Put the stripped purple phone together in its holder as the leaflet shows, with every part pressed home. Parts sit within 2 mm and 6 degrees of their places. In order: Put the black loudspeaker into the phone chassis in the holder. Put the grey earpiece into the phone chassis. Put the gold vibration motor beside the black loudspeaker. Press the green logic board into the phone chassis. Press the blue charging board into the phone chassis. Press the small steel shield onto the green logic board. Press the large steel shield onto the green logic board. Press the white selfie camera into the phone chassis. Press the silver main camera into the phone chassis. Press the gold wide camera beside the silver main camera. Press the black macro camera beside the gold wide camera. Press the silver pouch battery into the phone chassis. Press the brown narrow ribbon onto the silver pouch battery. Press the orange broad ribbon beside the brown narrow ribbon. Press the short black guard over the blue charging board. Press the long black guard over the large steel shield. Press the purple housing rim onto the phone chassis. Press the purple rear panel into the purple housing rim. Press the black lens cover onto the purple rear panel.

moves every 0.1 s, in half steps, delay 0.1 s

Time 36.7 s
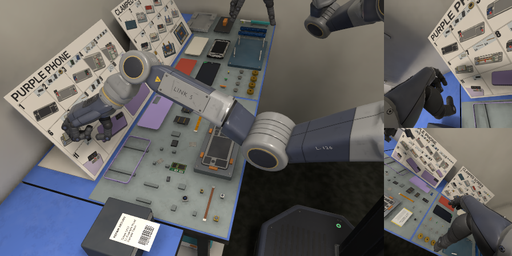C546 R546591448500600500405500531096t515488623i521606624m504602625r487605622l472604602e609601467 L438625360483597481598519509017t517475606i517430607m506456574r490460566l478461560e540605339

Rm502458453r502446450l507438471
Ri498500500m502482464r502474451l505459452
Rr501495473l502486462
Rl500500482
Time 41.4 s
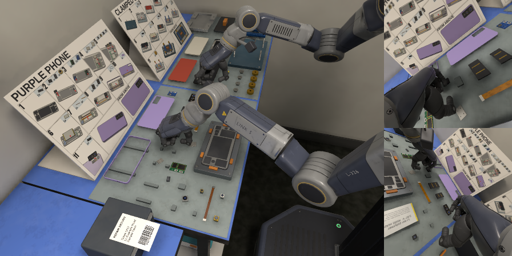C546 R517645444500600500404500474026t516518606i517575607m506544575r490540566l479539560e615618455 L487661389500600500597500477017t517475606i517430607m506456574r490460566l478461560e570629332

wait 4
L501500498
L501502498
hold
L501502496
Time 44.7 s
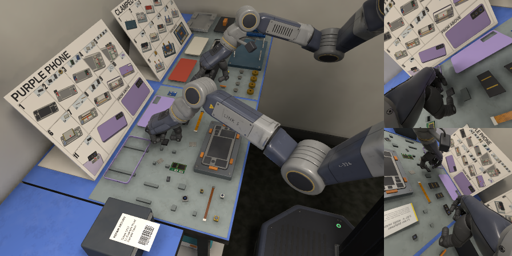C546 R517645443500600500404500474026t516518606i517575607m506544575r490540566l479539560e615618455 L479659391501600500598499481017t517475606i517430607m506456574r490460566l478461560e564624337

L501506496500502500500
L501510496502504501500
L501510498501504503500
L501510498499504502500
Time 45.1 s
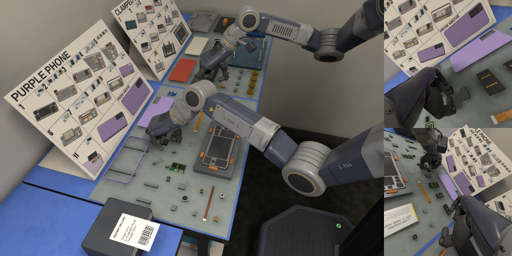C546 R517645444500600500404500474026t516518606i517575607m506544575r490540566l479539560e615618455 L479661391500600500598500479017t517475606i517430607m506456574r490460566l478461560e564625336

L503508499500504500500
L501504496
L501502496
L501502498
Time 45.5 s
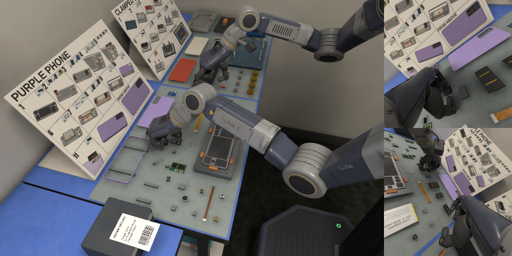C546 R517645444500600500404500474026t516518606i517575607m506544575r490540566l479539560e615618455 L479663391500600500597500477017t517475606i517430607m506456574r490460566l478461560e564625336

hold
L501502498
hold
L503502497i500500501
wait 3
Li500500501
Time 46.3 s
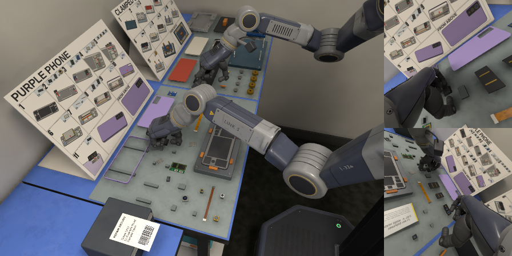C546 R517645443500600500404500474026t516518606i517575607m506544575r490540566l479539560e615618455 L479663391500600500597500477017t517475606i517430607m506456574r490460566l478461560e564625335

hold
hold
Lt501495500i501505500
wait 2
Li500504501
L501502498i500504501
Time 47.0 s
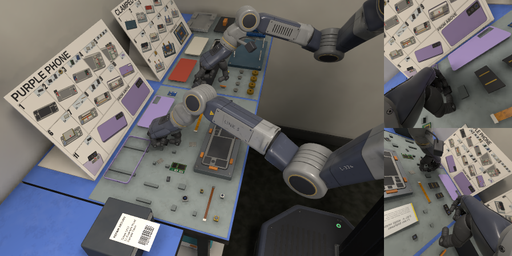C546 R517645443500600500404500474026t516518606i517575607m506544575r490540566l479539560e615618455 L479663391500600500597500477010t517471606i518435607m506456574r490460566l478461560e565625335

Lt500499500i500504500
Lt500497500i500505500
Lt500496500
Lt500500499i500501500
Lt500498498i500502498m500500498r500500498l501499498
L503504497i501503498m500500497r500500497
L503498497t501496499i501504499m500500497l501499497
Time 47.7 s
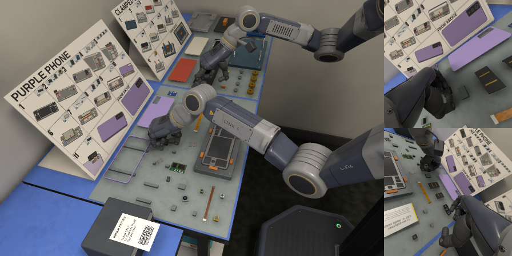C546 R517645444500600500404500474026t516518606i517575607m506544575r490540566l479539560e615618455 L479663391500600500597500477007t517469606i518439607m506457574r490460566l478461559e564625336

L503490497t500497499m500500497r500500497
L503484499m500500497r500500497l500500498
L501478498m500500497r500500497l500500498
L501478498m500500497r500500497l500500498
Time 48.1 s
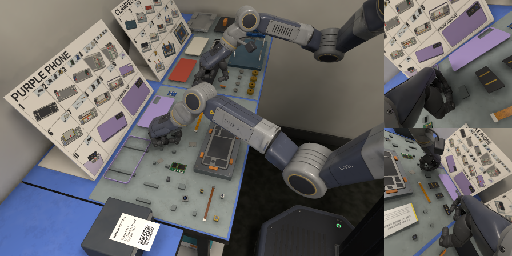C546 R517645444500600500404500474026t516518606i517575607m506544575r490540566l479539560e615618455 L479662391500600500597500478006t518469606i518439608m506456570r490460562l479460556e564625336

L501480498
L501480498m500500497r500499498l500499498
L501480498
L501486498
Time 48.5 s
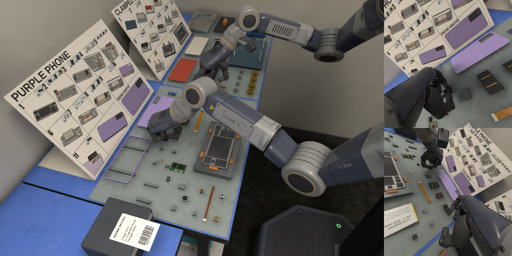C546 R517645444500600500404500474026t516518606i517575607m506544575r490540566l479539560e615618455 L479657391500600500597500477006t518468606i518439608m506456566r490460559l479460554e564625336

Lm500499499r499499499l500499499
hold
hold
L512494490
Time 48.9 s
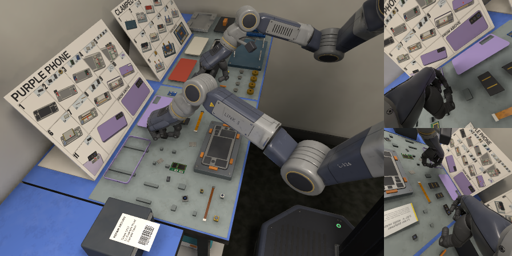C546 R517645444500600500404500474026t516518606i517575607m506544575r490540566l479539560e615618455 L479656391500600500597500477006t518468606i518439608m506455564r490458558l478459552e563624337

L524488481500502500500
L530486477500504500500
L533488474
L536488471500502500500
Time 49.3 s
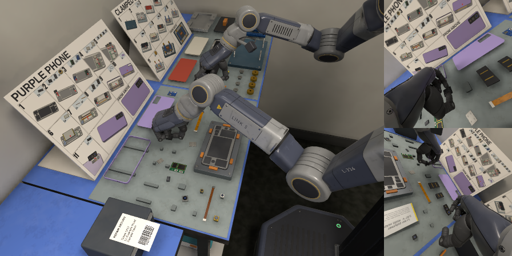C546 R517645443500600500404500474026t516518606i517575607m506544575r490540566l479539560e615618455 L484653388500600500597500476006t518468606i518439608m506455564r490458558l478458552e566627334

L537490469500502500500
L540492468500502500500
L542496467500502500500
L543500469
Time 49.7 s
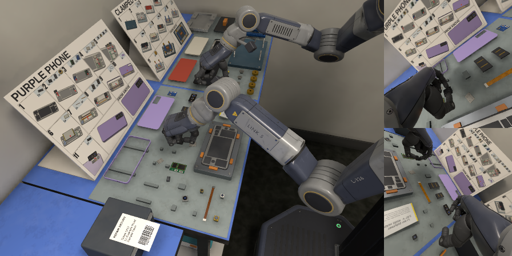C546 R517645443500600500404500474026t516518606i517575607m506544575r490540566l479539560e615618455 L492651381499600500597501474006t518468606i518439608m506455564r490458558l478458552e572631328

L543504469501502498500
L542504468
L538506467500502500500
L537508469
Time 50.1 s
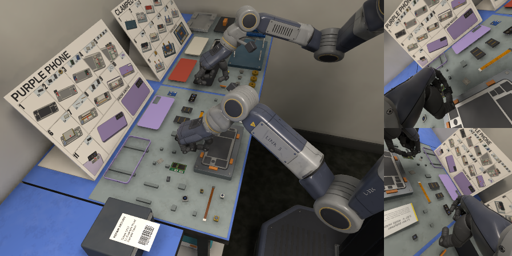C546 R517645443500600500404500474026t516518606i517575607m506544575r490540566l479539560e615618455 L502652375500600500596501473006t518468606i518439608m506455564r490458558l478458552e579635321

L536510473
L532510478
L526510482
L515506488
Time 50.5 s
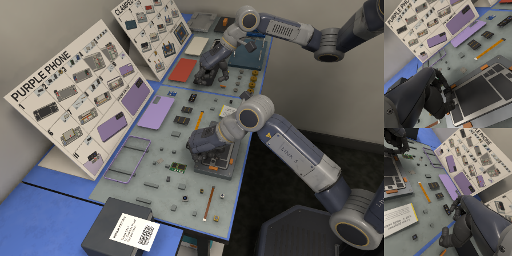C546 R517645443500600500404500474026t516518606i517575607m506544575r490540566l479539560e615618455 L509655369499600500596501473006t518468606i518439608m506455564r490458558l478458552e586637313

hold
hold
hold
L501502498
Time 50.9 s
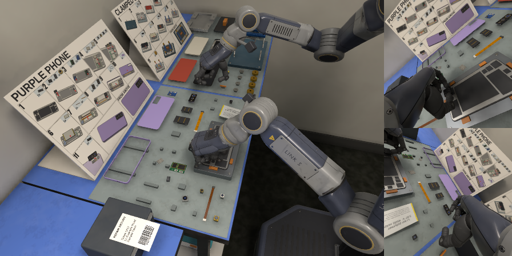C546 R517645443500600500404500474026t516518606i517575607m506544575r490540566l479539560e615618455 L510655369499600500596501473006t518468606i518439608m506455564r490458558l478458552e587637312

L501504498
L501506498499498497500
L502508501
L502506501
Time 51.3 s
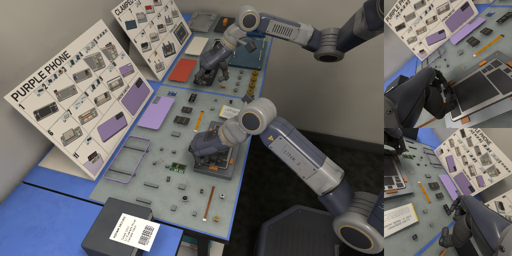C546 R517645443500600500404500474026t516518606i517575607m506544575r490540566l479539560e615618455 L510656369501600500596499473006t518468606i518439608m506455564r490458558l478458552e587637312

L503506499
L501504498500498500500
hold
hold
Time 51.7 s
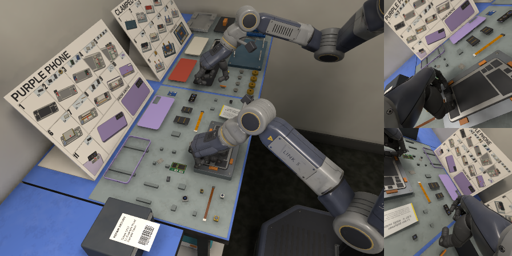C546 R517645443500600500404500474026t516518606i517575607m506544575r490540566l479539560e615618455 L510657369501600500597499474006t518468606i518439608m506455564r490458558l478458552e587637312

hold
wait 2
L503500499
hold
hold
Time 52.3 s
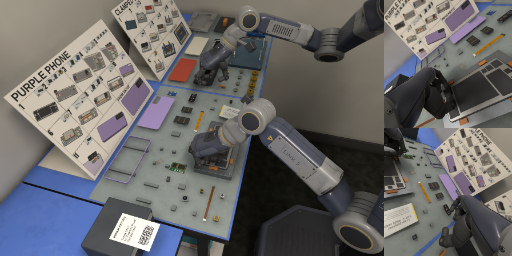C546 R517645443500600500404500474026t516518606i517575607m506544575r490540566l479539560e615618455 L510657369501600500597499474006t518468606i518439607m506455564r490458558l478458552e587637312

Lt500498499i500503498
Lt500499500i500501500
Lt500501500i500499500
Lt500503500i500498500
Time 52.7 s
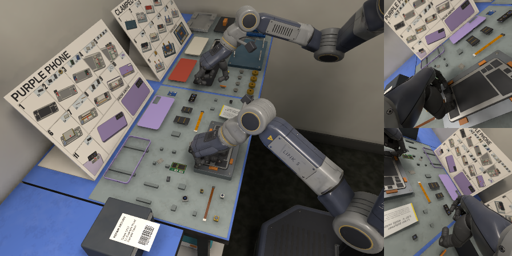C546 R517645443500600500404500474026t516518606i517575607m506544575r490540566l479539560e615618455 L510657369501600500597499474006t518468607i518439607m506455564r490458558l478458552e587637312

Lt500504501i500496500
L501498498t500504500i500495500
Lt500504500
Li500497501
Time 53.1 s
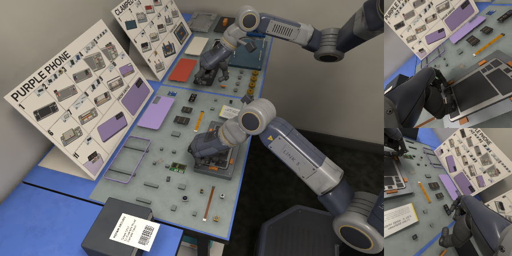C546 R517645443500600500404500474026t516518606i517575607m506544575r490540566l479539560e615618455 L510657369501600499597499474012t518473607i518435607m506455564r490458558l478458552e587637312

Lt500501500
Lt500499500
hold
L501496498
L501494498
L501490498
